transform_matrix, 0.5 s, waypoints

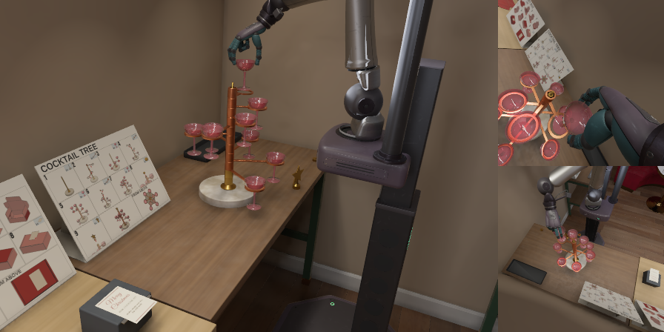R 502 -85 489, 0 1 -100, 84 54 0, 66, tips 15 7 124, 24 88 125, 6 88 126, -10 42 56, -22 42 51. Base. Camera -151 1326 775, 37 -84 -41, -90 -42 6
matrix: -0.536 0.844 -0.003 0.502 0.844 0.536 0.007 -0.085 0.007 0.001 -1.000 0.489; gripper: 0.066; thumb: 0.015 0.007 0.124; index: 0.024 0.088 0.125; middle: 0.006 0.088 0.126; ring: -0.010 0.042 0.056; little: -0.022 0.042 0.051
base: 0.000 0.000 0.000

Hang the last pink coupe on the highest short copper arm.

matrix: -0.536 0.844 -0.004 0.502 0.844 0.536 0.007 -0.084 0.007 0.001 -1.000 0.476; gripper: 0.051; thumb: 0.015 0.018 0.124; index: 0.024 0.082 0.125; middle: 0.006 0.082 0.125; ring: -0.011 0.042 0.056; little: -0.021 0.042 0.051
